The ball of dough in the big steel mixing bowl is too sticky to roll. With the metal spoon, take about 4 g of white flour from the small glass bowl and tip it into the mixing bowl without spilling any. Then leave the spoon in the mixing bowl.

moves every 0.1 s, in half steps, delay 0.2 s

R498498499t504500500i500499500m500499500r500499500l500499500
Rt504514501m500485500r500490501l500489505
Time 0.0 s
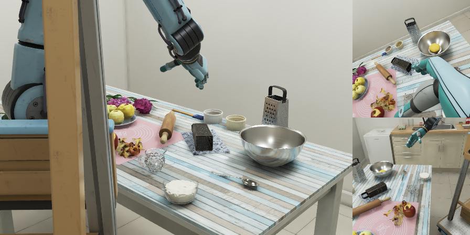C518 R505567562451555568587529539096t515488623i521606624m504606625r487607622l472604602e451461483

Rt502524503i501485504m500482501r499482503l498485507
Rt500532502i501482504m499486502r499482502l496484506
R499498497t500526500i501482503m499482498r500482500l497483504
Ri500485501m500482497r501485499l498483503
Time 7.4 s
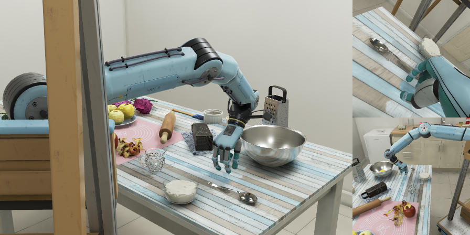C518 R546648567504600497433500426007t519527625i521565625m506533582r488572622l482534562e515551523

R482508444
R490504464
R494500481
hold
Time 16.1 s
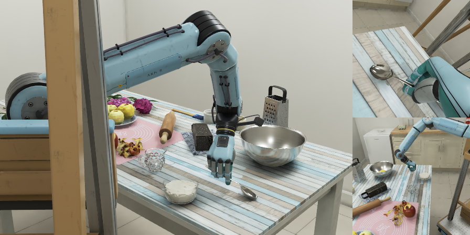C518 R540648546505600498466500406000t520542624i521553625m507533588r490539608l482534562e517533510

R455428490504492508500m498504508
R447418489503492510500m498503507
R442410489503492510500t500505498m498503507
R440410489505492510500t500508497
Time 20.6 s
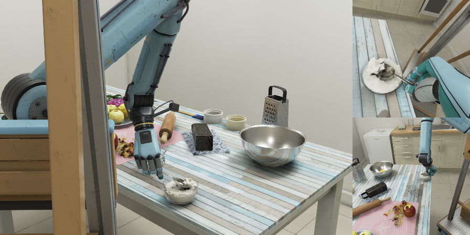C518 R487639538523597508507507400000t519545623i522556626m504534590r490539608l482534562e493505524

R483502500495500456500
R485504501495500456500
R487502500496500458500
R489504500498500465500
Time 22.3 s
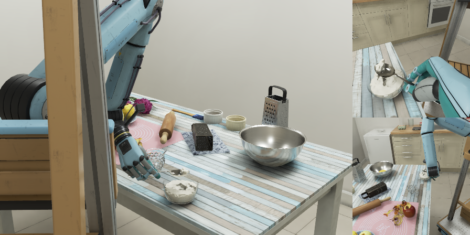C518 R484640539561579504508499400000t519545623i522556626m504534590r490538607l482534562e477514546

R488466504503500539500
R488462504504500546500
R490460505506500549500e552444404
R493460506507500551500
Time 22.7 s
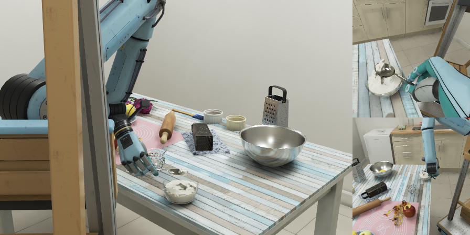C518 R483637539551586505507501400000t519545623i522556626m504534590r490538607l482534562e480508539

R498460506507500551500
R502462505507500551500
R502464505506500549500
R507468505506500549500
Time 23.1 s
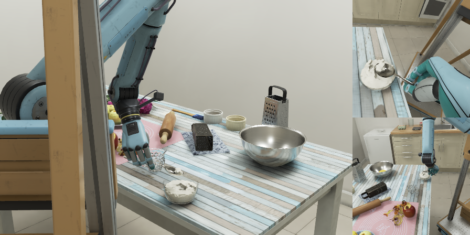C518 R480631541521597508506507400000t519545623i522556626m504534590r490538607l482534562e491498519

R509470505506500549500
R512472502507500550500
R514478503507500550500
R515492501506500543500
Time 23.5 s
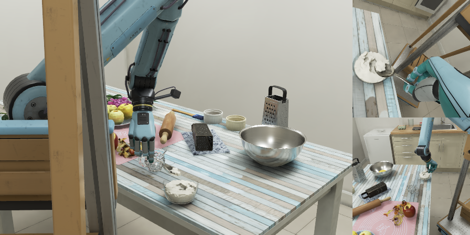C518 R480626542497599511504511401000t519545623i522556626m504534590r490538607l482534562e497497509

R516508502504500531500
R515522499502500518500
R513530498
R514532497500500500500
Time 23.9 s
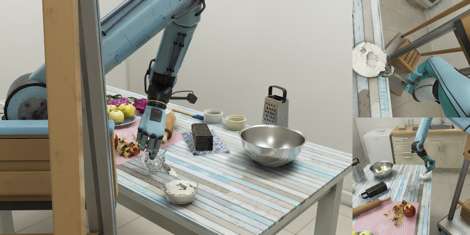C518 R482625543471595514500515401000t519545623i522556626m504534590r490538607l482534562e507504498

R512532496500500494500
R512530496500500489500
R511528498498500487500
R511526498498500482500e494508528
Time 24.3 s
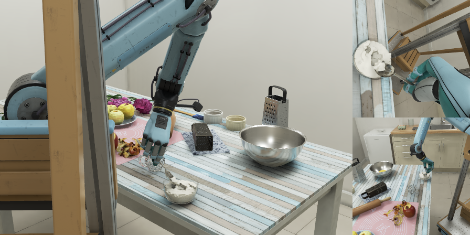C518 R484630542470594514500515401000t519545623i522556626m504534590r490538607l482534562e509507499

R509524499498500476500e488502534
R507520498498500470500
R503518499496500464500
R501516498495500462500
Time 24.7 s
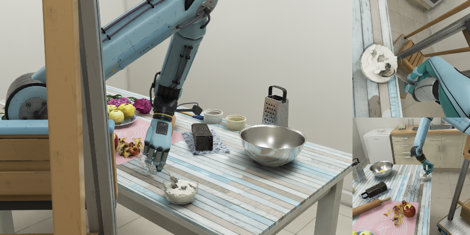C518 R487635542478597513501514401000t519546623i522556626m504534590r490538607l482534562e508508503

R496514499495500460500
R492510499496500458500
R487506500496500458500
R483504500496500458500
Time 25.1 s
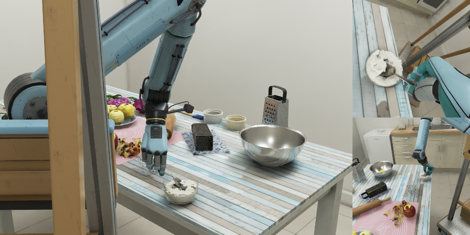C518 R488638542498599511504511401000t519546623i522556626m504534590r490538607l482534562e503507512

R481502499496500458500
R480502501497500456500
R480502501497500456500
R480502501496500458500
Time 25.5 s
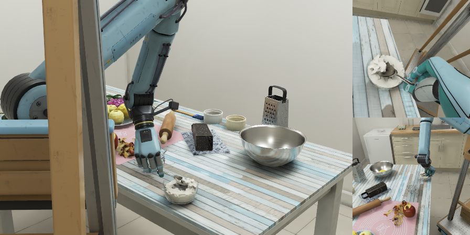C518 R487639542524597508507507400000t519546623i522556626m504534590r490538607l482534562e491506528

R483502500494500457500
R485504499494500457500
R487504500496500458500
R490504498496500464500e459538555
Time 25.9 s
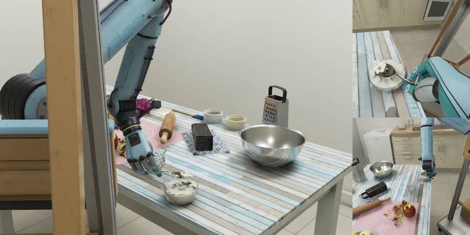C518 R485640542544589507508503400000t519546623i522556626m504534590r490538607l482534562e483508537

R494502500497500473500
R496500499498500482500
hold
hold
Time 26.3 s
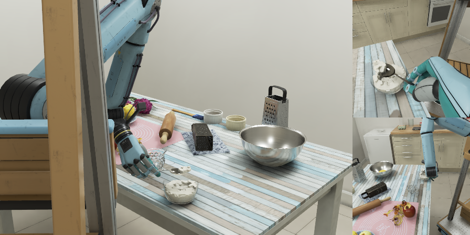C518 R485640542562579504508499400000t519546623i522556626m504534590r490538607l482534562e475514547

R499498497500500500500
hold
hold
R498498499
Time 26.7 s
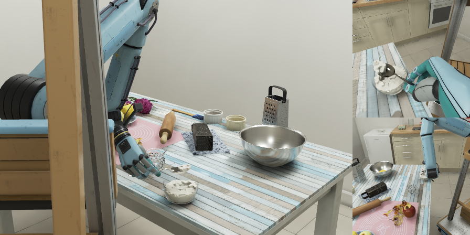C518 R485640542565576504508499400000t519546623i522556626m504534590r490538607l482534562e474516548

R498494499501500504500
R496488499500500511500
R495480496503500520500
R493470495504500531500
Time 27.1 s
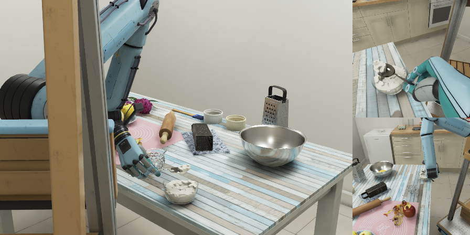C518 R484640542563578504508499400000t519546623i522556626m504534590r490538607l482534562e475515547

R494464493505500540500
R496462492505500544500
R500462494505500544500
R502462494505500544500
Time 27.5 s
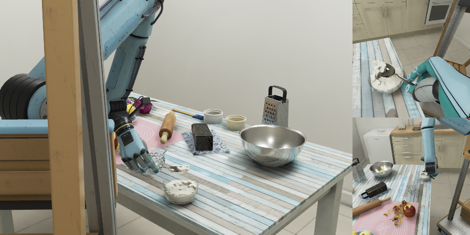C518 R483636542549587506508502400000t519546623i522556626m504534590r490538607l482534562e479508540

R505464493504500546500
R507464492504500546500
R511466493506500547500
R512466491506500547500
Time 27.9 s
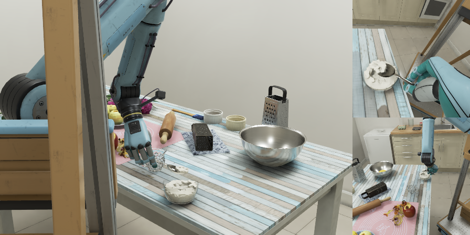C518 R483631541526596508507506400000t519546623i522556626m504534590r490538607l482534562e486499526

R515468493507500545500e555494407
R518472492505500544500
R521474490505500544500
R522476491504500546500
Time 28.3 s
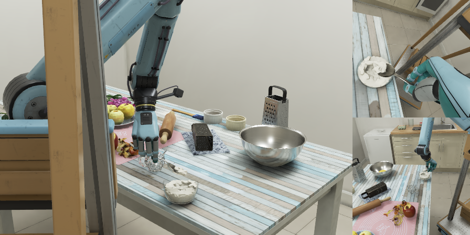C518 R484626540500599511504511401000t519546623i522556626m504534590r490538607l482534562e494495510

R521478490504500542500
R517484494504500536500
R513488494504500525500
R506494496
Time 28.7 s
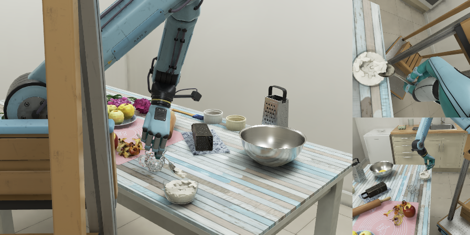C518 R487622539473595514501514401000t519546623i522556626m504534590r490538607l482534562e505499495

hold
hold
hold
hold
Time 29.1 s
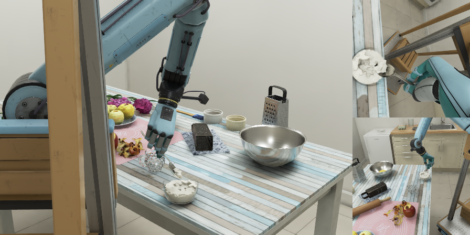C518 R487621539467593515500515401000t519546623i522556626m504534590r490538607l482534562e507500492

hold
R496498499499500496500
R494500500498500493500
R489504500499500485500
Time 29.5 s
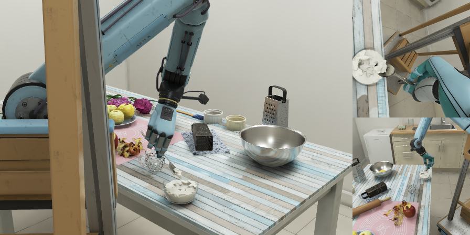C518 R487621539467593515500515401000t519546623i522556626m504534590r490538607l482534562e507500492

R485508499497500478500
R481512499496500469500
R478516501495500462500
R478518503497500456500
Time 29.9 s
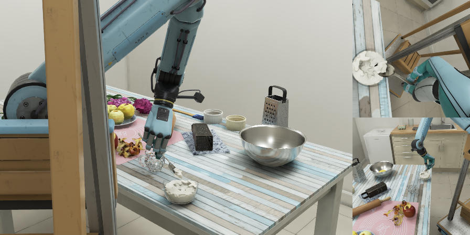C518 R486623539478597513501514401000t519546623i522556626m504534590r490538607l482534562e503498497

R476522502496500454500
R478522501496500452500
R480524501496500452500
R483526500496500454500
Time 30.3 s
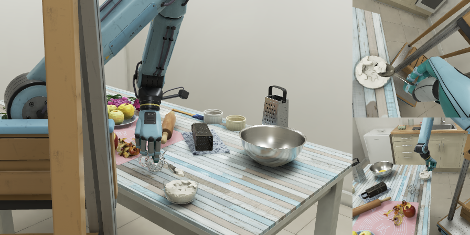C518 R484627539502599511505511401000t519546623i522556626m504534590r490538607l482534562e494495510

R485528501496500454500
R487530500494500453500
R489530500494500451500e450544597
R494530500494500453500
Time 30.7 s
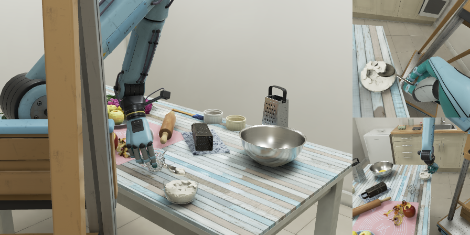C518 R482631539525596508507507400000t519546623i522556626m504534590r490538607l482534562e488497521

R497528501496498454500
R508520507497496461500
R519512513498494465500
R535500521499492474500
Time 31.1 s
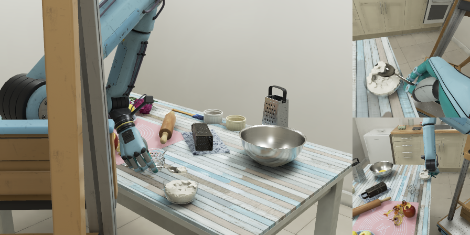C518 R483636539549587506508502400000t519546623i522556626m504534590r490538607l482534562e480504536

R549490529498490482500
R561478537500486489500
R570470543500484494500
R575466546501482496500
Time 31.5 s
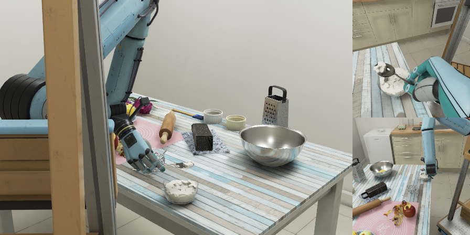C518 R491635544561579508514499401000t519546623i522556626m504534590r490538607l482534562e475509543

R576466547501482498500e517478472
R578468548501480498500
R580470550500478500500
R586472551500476500500
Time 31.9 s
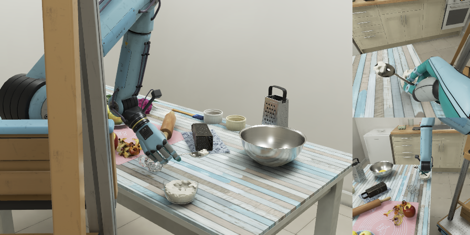C518 R503630553561578514524499403000t519546623i522556626m504534590r490538607l482534562e477505539

R590476552499476502500
R598480553499474504500
R601484556498470506500
R607488558497468508500e536504471
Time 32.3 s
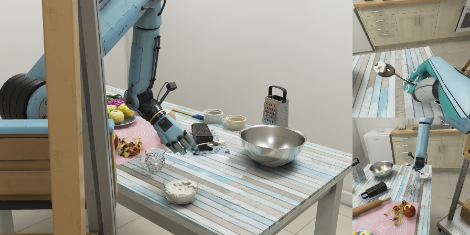C518 R516627560558579521535499406000t519546623i522556626m504534590r490538607l482534562e479503536

R608488559497468508500e541508470
R611490558497468508500
R611488558497468508500
R611490558495468509500
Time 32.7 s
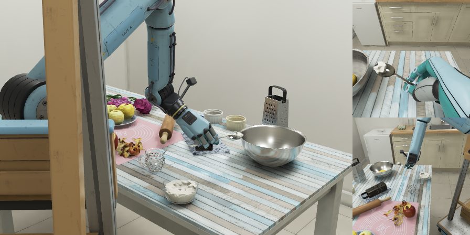C518 R535625572549582530553499415000t519546623i522556626m504534590r490538607l482534562e486504531

R607490556495470509500
R600490554491472507500
R588490549487474506500
R575492545483478506500
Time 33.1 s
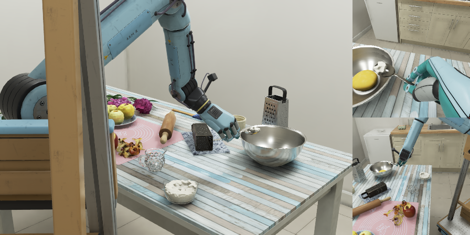C518 R553624582539585534566500425000t519546623i522556626m504534590r490538607l482534562e493508528

R565494539479482505500
R553494530473484505500
R542494524469484504500
R532494518465482502500
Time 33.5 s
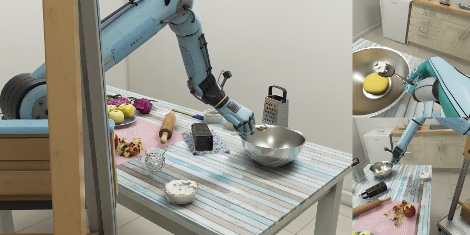C518 R565624588532590528575494434000t519546623i522556626m504534590r490538607l482534562e496514529

R524494511463480501500
R517494506460480500500
R510492502460478500500
R506494500458478499500
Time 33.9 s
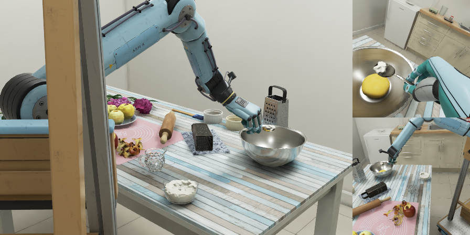C518 R570624590529595512581482445000t519546623i522556626m504534590r490538607l482534562e497519532

R505492498458478499500
R506494500458478499500
R504494499456478499500
R505494504456478499500
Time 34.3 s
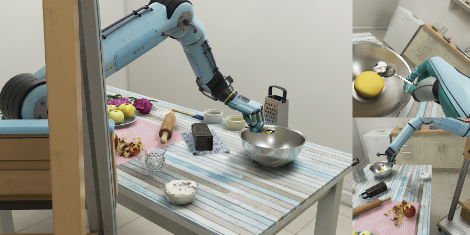C518 R571623589528596492587471461000t519546623i522556626m504534590r490538607l482534562e496523535

R505494504456478499500
R504496506457478501500
R504496508457476501500
R504496508458476499500
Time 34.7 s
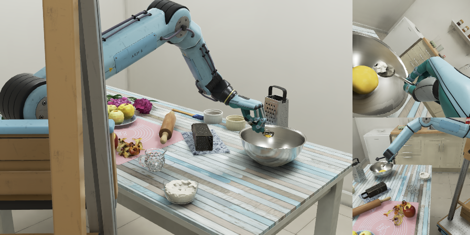C518 R572623590530591472591464481000t519546623i522556626m504534590r490538607l482534562e494528539

R503498510458476499500
R500500511458478499500
R502498511458480499500
R500500511464482500500
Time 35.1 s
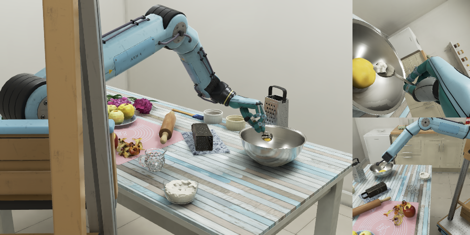C518 R574622591535582455593462502000t519546623i522556626m504534590r490538607l482534562e492532543

R501498509468484499500
R501500504477488500500
R499500504485490499500
R497498501
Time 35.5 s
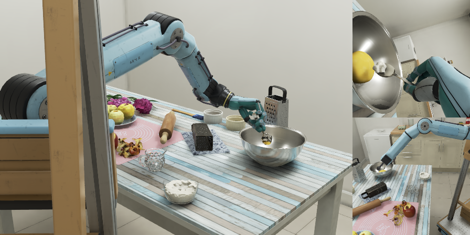C518 R574623592539572443592464518000t519546623i522556626m504534590r490538607l482534562e491536546

R498496499498498499500
hold
hold
hold
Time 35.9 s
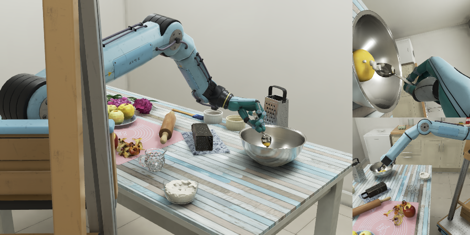C518 R574623592541570442591465522000t519546623i522556626m504534590r490538607l482534562e490537547

R497496497500500500500
hold
hold
R498496499
